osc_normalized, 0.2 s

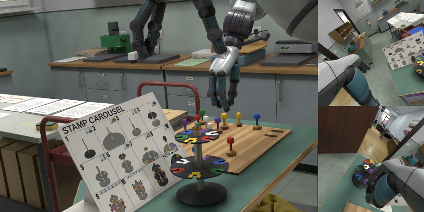R 563 77 245, 0 -1 -100, 39 92 -1, 24, tips 22 37 153, 34 81 154, 9 81 154. L 511 606 489, 0 0 -100, -100 0 0, 119, tips 21 14 152, 30 -130 154, 6 -130 154. Base. Camera 241 1377 590, 38 -89 -25, -93 -37 -10

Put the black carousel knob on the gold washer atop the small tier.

[0.069, 0.172, 0.100, -0.001, -0.005, 0.268, 0.85, 0.000, 0.000, 0.000, 0.000, 0.000, 0.000, 0.000, 0.000, 0.000, 0.000, 0.000, 0.000, 0.000, 0.000, 0.000, -1.00, 0.000, 0.000, 0.000, 0.000, 0.000, 0.000, 0.000, 0.000, 0.000, 0.000, 0.000, 0.000]
